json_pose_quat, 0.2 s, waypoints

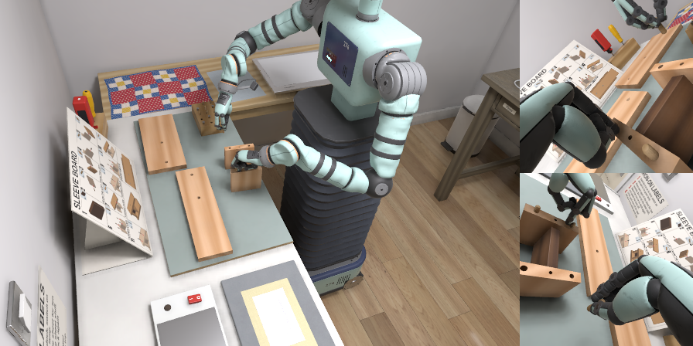R 434 -54 1014, 0 0 -100, 72 69 0, 0, tips 13 32 104, 20 42 105, 5 45 105. L 436 117 971, 24 -24 -94, -83 45 -33, 0, tips 17 -37 67, 15 -39 104, 5 -37 63. Base. Camera 746 980 1867, -29 -65 -70, -93 36 5
{"right": {"position": [0.434, -0.054, 1.014], "rotation": [0.000, -0.391, -0.920, 0.001], "gripper": 0.000, "thumb": [0.013, 0.032, 0.104], "index": [0.020, 0.042, 0.105], "middle": [0.005, 0.045, 0.105]}, "left": {"position": [0.436, 0.117, 0.971], "rotation": [0.044, -0.496, 0.851, -0.169], "gripper": 0.000, "thumb": [0.017, -0.037, 0.067], "index": [0.015, -0.039, 0.104], "middle": [0.005, -0.037, 0.063]}, "base": [0.000, 0.000, 0.000]}

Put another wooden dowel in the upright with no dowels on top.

{"right": {"position": [0.426, -0.018, 1.004], "rotation": [0.000, -0.393, -0.919, -0.002], "thumb": [0.011, 0.038, 0.103], "index": [0.019, 0.041, 0.104], "middle": [0.005, 0.040, 0.103]}, "left": {"position": [0.436, 0.117, 0.964], "rotation": [0.041, -0.497, 0.851, -0.167], "thumb": [0.017, -0.037, 0.068], "index": [0.014, -0.042, 0.105]}}
